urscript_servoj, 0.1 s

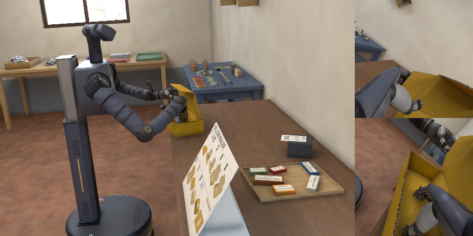R joints 43 21 -50 96 -112 76 145, 478 6 797, 1 1 -100, 4 100 1, 83, tips 14 -2 124, 21 96 125, 4 96 125, -13 97 121, -28 97 106. L joints -5 65 -26 131 132 35 -9, 496 218 947, 65 -74 -18, -75 -61 -25, 40, tips 15 -19 124, 20 -71 125, 4 -75 125, -12 -76 121, -27 -77 109. Torso joints 631. Base. Camera 386 -2010 1517, 4 95 -31, 100 -6 -6
servoj([0.7439, 0.3609, -0.8724, 1.6702, -1.9632, 1.3344, 2.5263]) # right
rq_move(35) # right
set_thumb([0.014, -0.002, 0.124]) # right
set_index([0.021, 0.096, 0.125]) # right
set_middle([0.004, 0.096, 0.125]) # right
set_ring([-0.013, 0.097, 0.121]) # right
set_little([-0.028, 0.097, 0.106]) # right
servoj([-0.0941, 1.1284, -0.4604, 2.2861, 2.3116, 0.6142, -0.1542]) # left
rq_move(150) # left
set_thumb([0.015, -0.019, 0.124]) # left
set_index([0.020, -0.071, 0.125]) # left
set_middle([0.004, -0.075, 0.125]) # left
set_ring([-0.012, -0.076, 0.121]) # left
set_little([-0.027, -0.077, 0.109]) # left
set_torso([0.631])
set_base([0.000, 0.000, 0.0000])

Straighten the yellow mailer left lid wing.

servoj([0.7395, 0.3581, -0.8798, 1.6516, -1.9738, 1.3309, 2.5241]) # right
rq_move(39) # right
set_thumb([0.016, 0.000, 0.125]) # right
set_index([0.021, 0.095, 0.126]) # right
set_middle([0.002, 0.097, 0.127]) # right
set_ring([-0.013, 0.096, 0.121]) # right
servoj([-0.0352, 1.1151, -0.4974, 2.3222, 2.4641, 0.7276, -0.2301]) # left
rq_move(149) # left
set_thumb([0.015, -0.018, 0.124]) # left
set_index([0.020, -0.072, 0.125]) # left
set_middle([0.003, -0.075, 0.125]) # left
set_little([-0.028, -0.078, 0.109]) # left
set_base([0.000, 0.000, 0.0003])
